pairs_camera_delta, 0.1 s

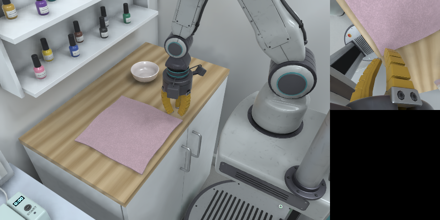R 37 1 930, 0 73 68, -71 -48 52, 19. Camera 1505, 0 -73 -68

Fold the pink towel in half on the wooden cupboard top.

position x=+1 y=+1 z=+1 rotation rx=+0.1 ry=+0.0 rz=+0.0 grip=-1
